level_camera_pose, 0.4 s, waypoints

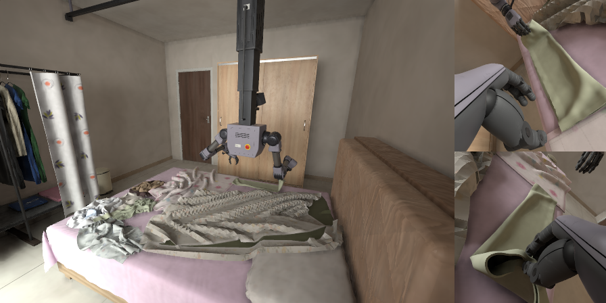R 565 787 1847, 0 100 0, -92 0 39, 0, tips 17 46 121, 22 61 126, 5 59 126, -11 53 122, -29 54 109. L 79 689 2093, 8 99 13, -95 4 30, 50, tips 15 -14 125, 23 -79 126, 5 -79 125, -14 -79 122, -35 -79 110. Base. Camera 1380, 0 25 97, 100 -1 0
R641697712500600500408500539000t500500500i500500500m500500500r500500500l500500500 L520672773508599513405504530050t500500500i500500500m500500500r500500500l500500500 B500500500

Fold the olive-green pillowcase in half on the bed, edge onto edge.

R636692714500600500407500537000t502521489i498480492m500489495r500499500l500499500 Lt500501500l501501500
